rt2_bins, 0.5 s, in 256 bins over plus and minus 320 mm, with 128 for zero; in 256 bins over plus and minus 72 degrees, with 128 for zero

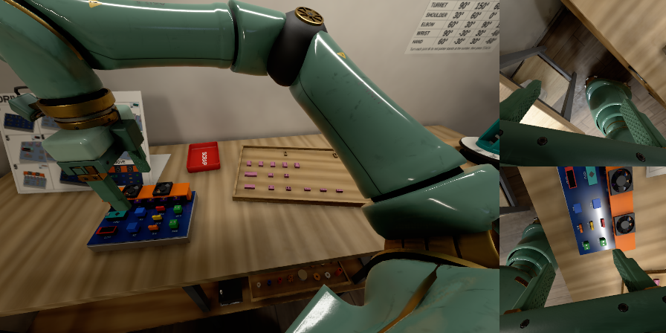R 474 -15 198, 1 0 -100, 85 -53 1, 80. L 451 359 237, 0 0 -100, 0 -100 0, 110. Base. Head -38 40. Camera 182 -52 412, 61 -47 -64, -61 -79 0

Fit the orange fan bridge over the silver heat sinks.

0 127 128 128 128 128 128 69 128 128 128 128 128 128 0 128 128 128 128 128
